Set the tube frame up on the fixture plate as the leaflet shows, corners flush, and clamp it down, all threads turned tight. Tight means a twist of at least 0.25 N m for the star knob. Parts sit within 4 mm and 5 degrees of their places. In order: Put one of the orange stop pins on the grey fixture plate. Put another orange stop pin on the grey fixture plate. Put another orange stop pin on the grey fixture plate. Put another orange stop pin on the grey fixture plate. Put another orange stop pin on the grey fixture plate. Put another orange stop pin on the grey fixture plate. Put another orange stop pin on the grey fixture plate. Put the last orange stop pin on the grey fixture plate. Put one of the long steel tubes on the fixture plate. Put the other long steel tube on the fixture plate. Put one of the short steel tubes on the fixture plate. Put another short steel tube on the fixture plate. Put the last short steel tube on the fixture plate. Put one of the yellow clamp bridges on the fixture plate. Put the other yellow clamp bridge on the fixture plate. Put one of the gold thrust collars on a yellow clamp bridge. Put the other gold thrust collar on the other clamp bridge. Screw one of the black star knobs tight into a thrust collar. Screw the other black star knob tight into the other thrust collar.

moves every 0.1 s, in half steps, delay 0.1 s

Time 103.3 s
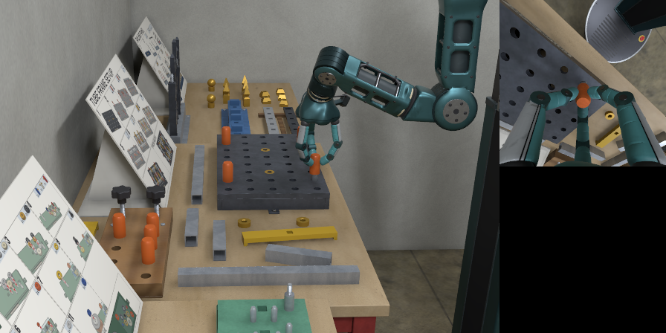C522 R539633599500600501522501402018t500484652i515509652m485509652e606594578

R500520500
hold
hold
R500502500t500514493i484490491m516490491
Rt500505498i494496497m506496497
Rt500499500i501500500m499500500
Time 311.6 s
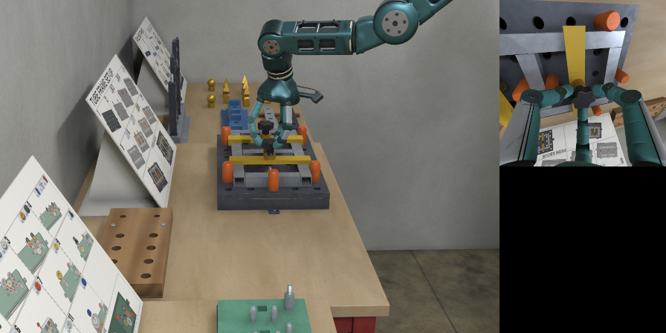C522 R513627610482596476445470422034t500474652i522513651m478513652e577553595

R504498497498620499500m515490493
R501498498498620499500
R501498498498620499500
R499498497500620500500
R499498497500622500500
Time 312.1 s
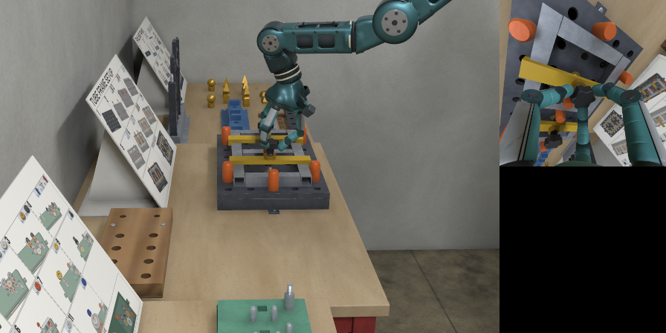C522 R514627610471596503405471510034t500474652i522513651m478513652e576553595

R498498499499620502500
R498498499499620502500
R497498501499620502500
R497498501499622502500
R496498503499622502500
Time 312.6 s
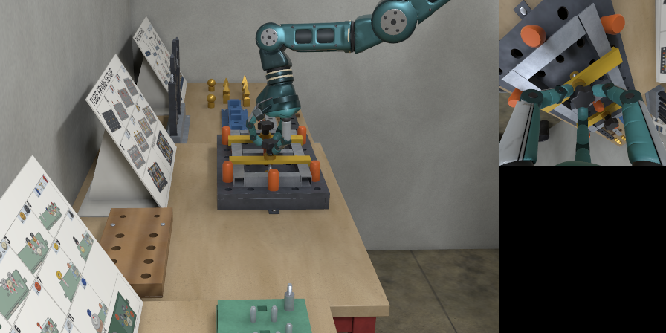C522 R513627610489596528463471588034t500474652i522513651m479512652e576552594

R496500503499622502500
R498500503501622503500
R497498505501622503500
R497500505501622503500
R499500506502622501500
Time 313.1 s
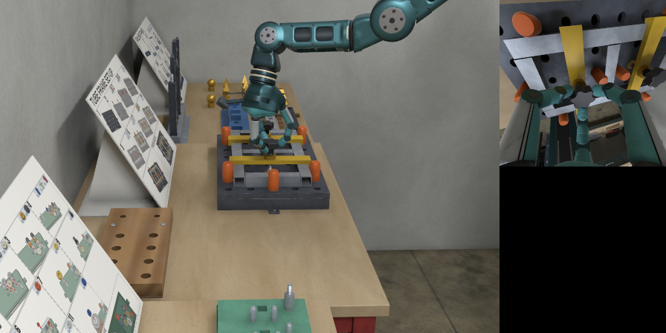C522 R513627610519596522560470574034t500474652i522512651m479512652e575551595

R501498507502620501500i487491494m514490493
R501500507502612501500i487491494m514490493
R500500504501574503500i487491494m514490493
Ri488491494m515490493
Rt500511496i490492495m512491494
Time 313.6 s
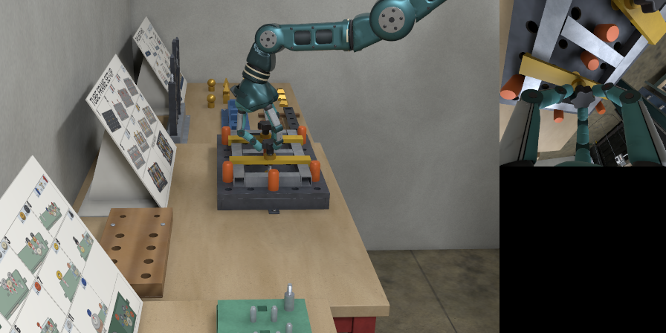C522 R513627610529596500596471502034t500474652i521512651m478513652e575551595

R502500501503500499500t500510497i492493496m510492495
Rt500511496i490492495m512491494
Rt500513495i488491494m514490493
Rt500510497i490493496m511492495
R502498501500496500500t500503499i497498499m504497499
R502498501500490500500t500499500i501500500m499500500
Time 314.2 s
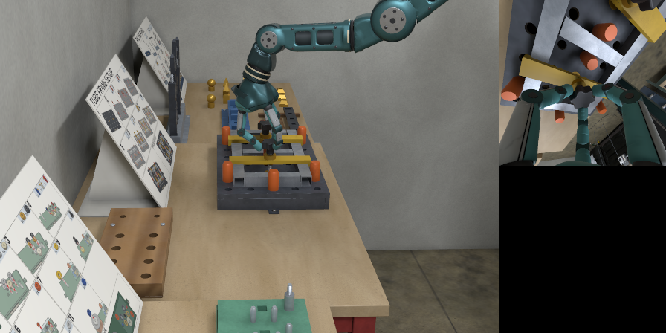C522 R513627610529596500596471502034t500474652i522512651m478513652e575552595

R502500501500482500500t500499500i501501500m499501500
R500500500500468500500t500498500i502501500m498501500
R501500498500434500500t500498500i502501500m498501500
R502500497500402500500t500497500i503502500m497502500
R505500496500384500500t500497499m498501499
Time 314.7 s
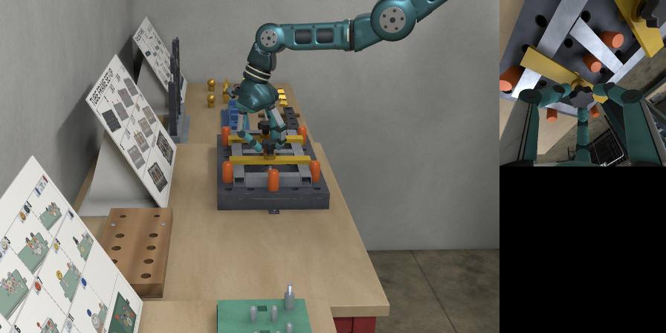C522 R513627611528596508592471527041t500470653i524514652m475514653e575551595

R505500496500380500500
R504500497500378500500t500500499m499501500
R503498499500378500500t500501500i501501500
R502500501500380500500m499501500
R502500501500380500500t500500501
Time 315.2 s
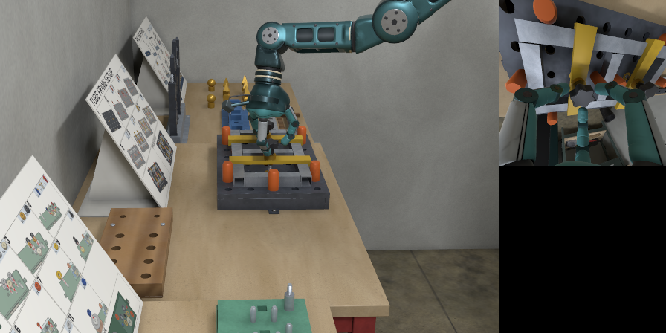C522 R514627610507595529521470593046t500468652i526515652m473516652e576552594

R503500502498380499500
R503498502498380499500i501501500
R503498504500378500500
R501500503500378500500
R501500503500380500500
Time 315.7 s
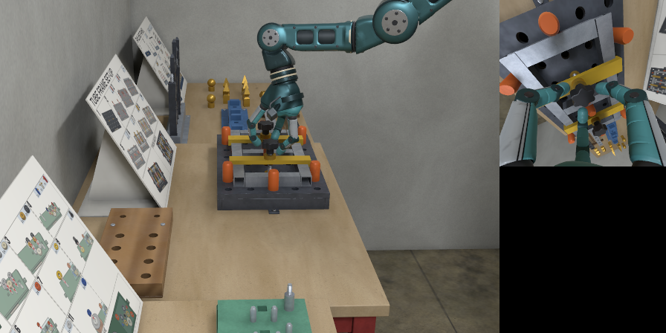C522 R514627611477596519428470563048t500468652i528516652m472516652e577553595

R501500503500380500500
R501500503500380500500
R499500502501380498500
R496498503502378501500
R496500503502378501500
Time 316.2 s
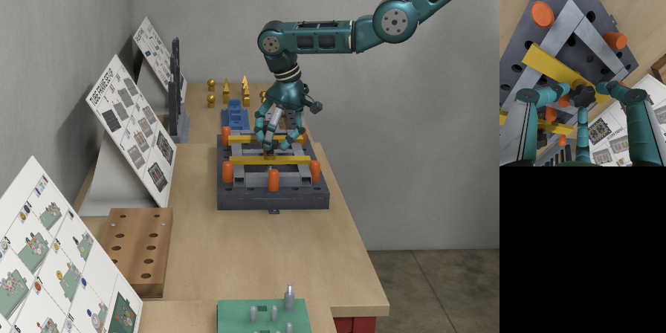C522 R514627611473596489411470466048t500468652i528516652m472516652e576552595

R497500501500380500500
R496500500500380500500
R496500500500380500500
R497500501502378501500
R497500498502378501500
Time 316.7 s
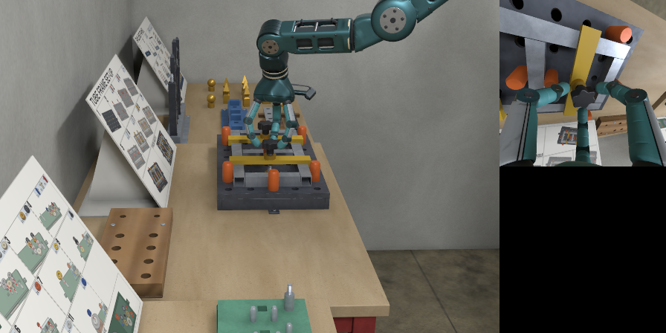C522 R513627611497595470488470405048t500468652i528516652m472516652e575551595

R497502496502380501500
R497500496500380500500
R499500497500388500500
R498500499502428501500
R499500502501472503500
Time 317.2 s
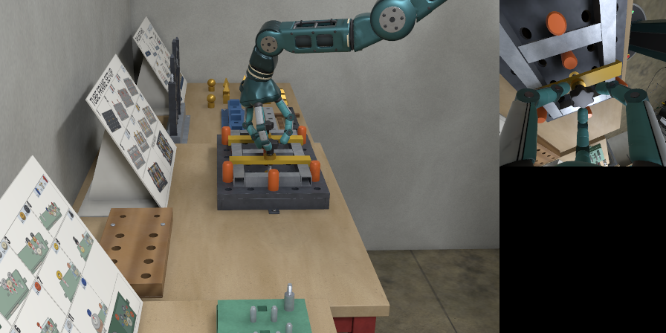C522 R513627610524595482577470444048t500468652i528516652m472516652e575551595

hold
R502500501498500499500
hold
hold
R500500500500506500500t500503500i498499500m502499500
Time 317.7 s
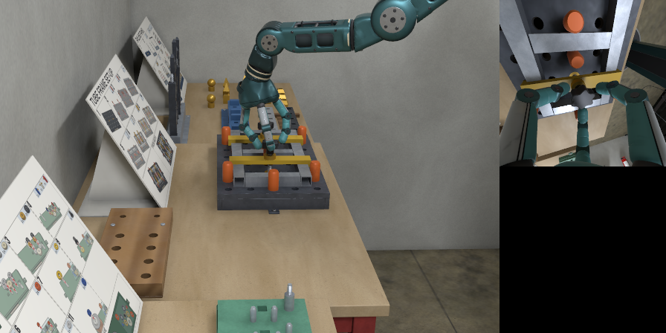C522 R513627611526596486584471454048t500468652i528516652m472516652e575551595

R502500501500514500500t500508500i494496500m507496500
R502500501500522500500t500506500i496497500m504498500
R502500501500536500500t500504499i496498499m505497499
R503500502500568500500t500508496i492495496m510494495
R505500503500598500500t500513494i486492493m516491492
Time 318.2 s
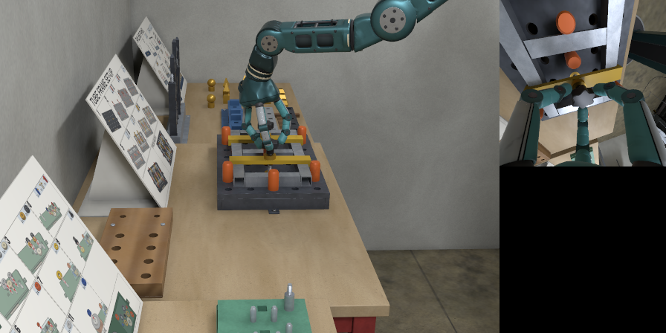C522 R513627611523596482575471441040t500471653i524514652m475514653e575551595

R505500503501616498500t500508497i492495497m510494496
R506498501501620498500t500509496i491495496m511494495
R506498501500620500500t500510496i490494496m513493494
R504500500500620500500t500512496i488493495m514491494
R504498500498620499500
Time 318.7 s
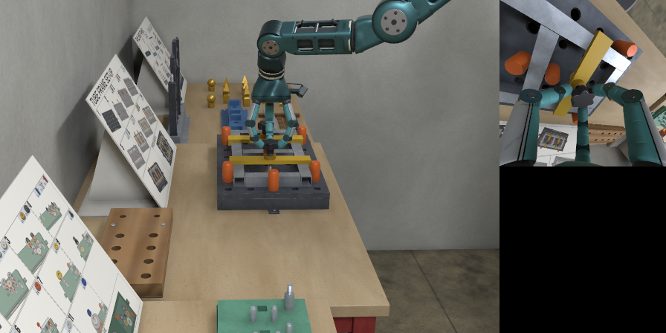C522 R513627611498596471493471405038t500472652i523513651m476514652e576553595

R504498497498620499500t500511496
R504498497500620500500
R502498497500620500500
R502498497498620499500
R499498497498620499500
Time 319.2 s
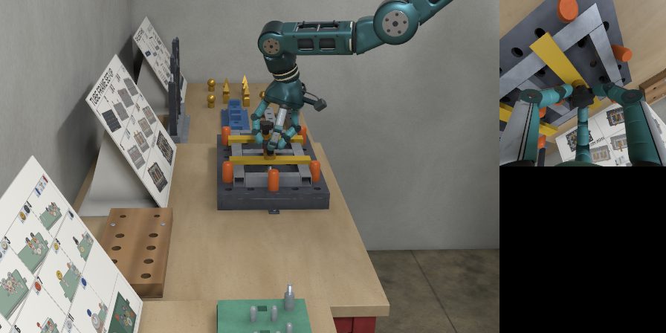C522 R514627610473596488413470461038t500473652i523513651m476514652e577553594

R499498497498620499500
R499498497499620502500
R498498499499622502500
R497498498499622502500
R496498500499622502500
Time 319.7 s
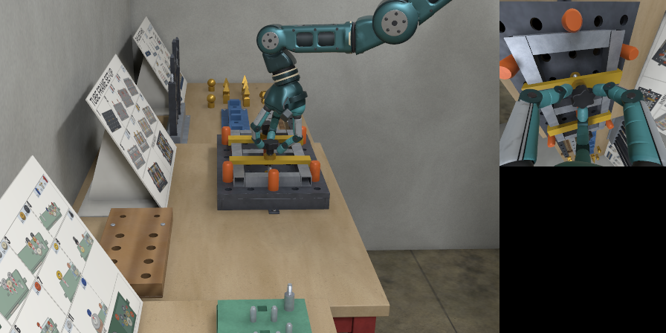C522 R514627610477596518423471557038t500473652i523513651m477513652e576553594

R497498501499620502500
R496498503499620502500
R496498503499622502500
R497498505499622502500
R497500505501622503500
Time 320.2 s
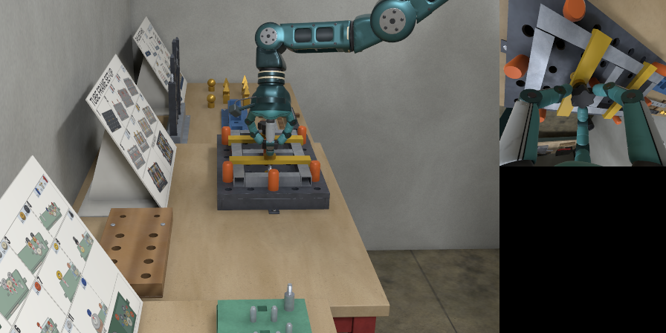C522 R513627610505596529514471595038t500472652i523513651m477513652e575552595

R499500506502622501500
R499500506502622501500
R501500507502620501500
R501500507502612501500
R500500504501574503500
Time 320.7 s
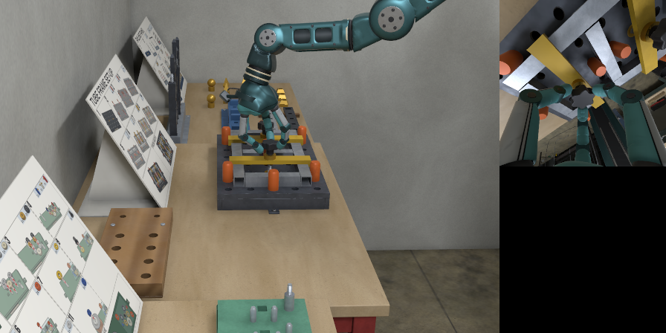C522 R513627610529595509590470533037t500472652i523513651m477513652e575551595

Ri489492495m513491494
R502498501i489492495m513491494
Ri489492495m513491494
Ri489492495m513491494
Rt500509497i492494496m510493495
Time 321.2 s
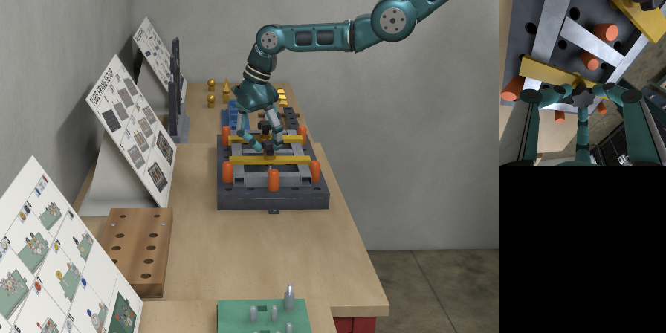C522 R513627610529596500596471502037t500472652i523513651m477513652e576552595

R502498501500496500500t500503499i497498499m503498499
R502500501500492500500t500499500i501500500m499500500
R502500501501482498500t500499500i501501500
R503500499501468498500t500498500i502501500m499501500
R502500497500434500500m499501500
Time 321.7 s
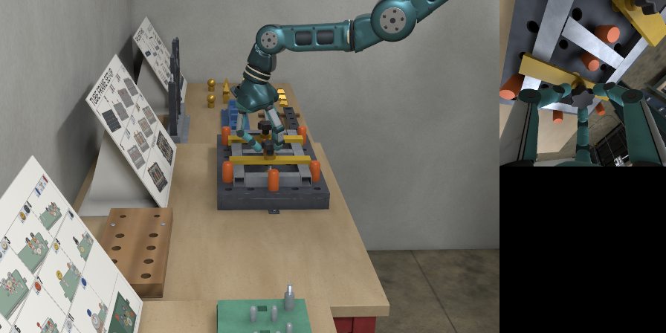C522 R513627611529596502595471508041t500470652i524514651m475514652e575551595

R503500495500402500500
R502500497500384500500
R502498497499380502500i501501500m498501500
R503498499499380502500
R504500500500380500500
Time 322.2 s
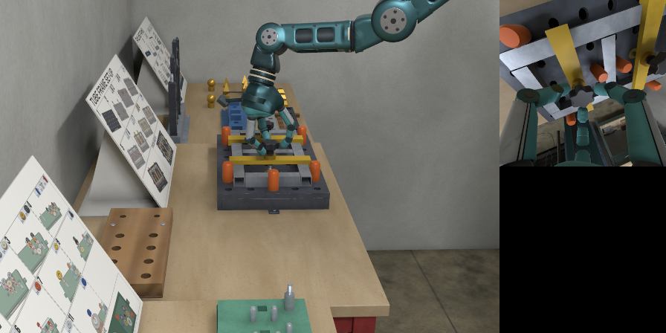C522 R513627610518596523558470576044t500469652i525515651m474515652e576552595

R502500501500380500500
R502500501500380500500i501501500
R503498502500380500500t500499500i501501501
R503500502501380498500
R503500504501380498500
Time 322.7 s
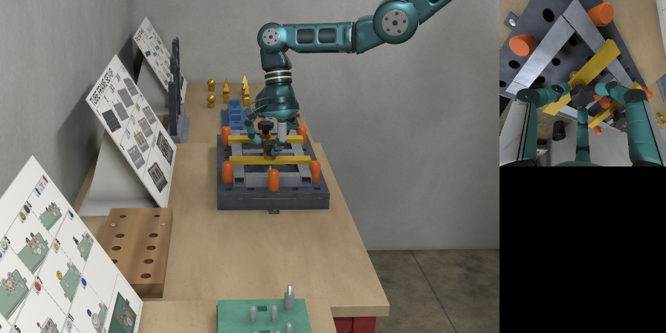C522 R514627610487596527461470587046t500468652i527515652m473516652e577553595

R501500503500378500500m499500500
R501498503500380500500
R501500503501380498500i501500500
R499500502501380498500
R499500502500378500500
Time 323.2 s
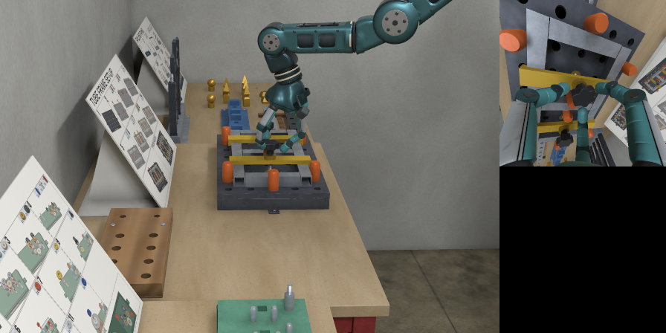C522 R514627611470595502405470507047t500468652i527516652m472516652e576553595

R498500503500378500500
R498500503500380500500
R497498501500380500500
R496500500500380500500
R496500500502378501500
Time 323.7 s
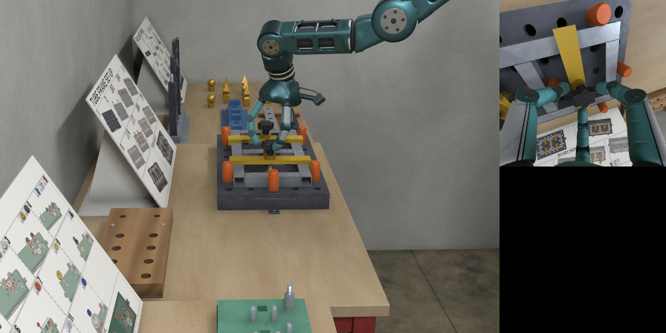C522 R513627611484595474449470419048t500468652i528516653m472516652e576552595

R496500500502378501500
R497502496502380501500
R497500496500380500500
R499500497500380500500
R497500498502388501500
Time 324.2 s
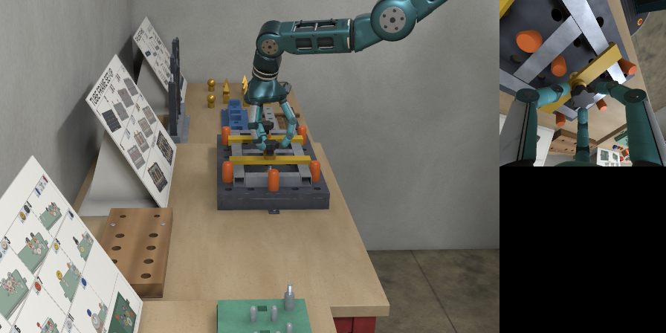C522 R513627610515595474548470417048t500468652i528516653m472516652e575551595

R498500499501428503500
hold
R502500501500496500500
hold
hold
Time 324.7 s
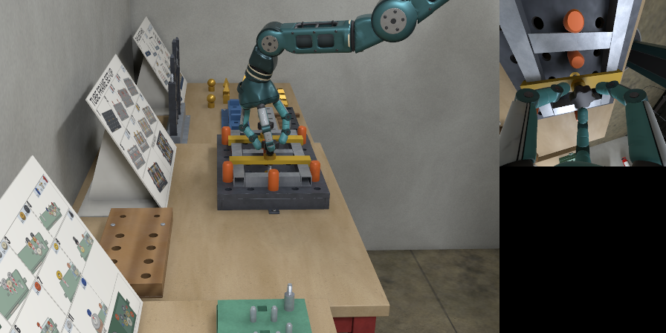C522 R513627611525596486584471454048t500468652i528516653m472516652e576552595

R502500501500506500500t500502500i497499500m502499500
R502500501500512500500t500508500i493496500m507496500
R502500501500522500500t500503500i498499500m502499500
R501500503498536499500t500504499i494496498m506497498
R503500502498568499500t500508497i489494495m510494496
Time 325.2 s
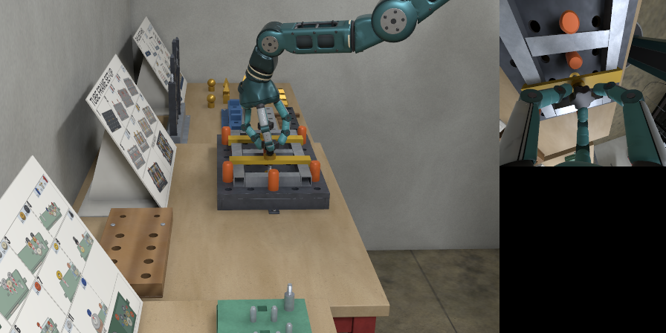C522 R513627611524596484580471447039t500472652i524514653m476514652e576552595

R503500502500600500500t500513495i484491493m516491493
R503500502501616498500
R503498502501620498500t500510496i489494495m512493494
R504498500500620500500i489493495m513492494
R504500500500620500500t500511496i488493494m514492494
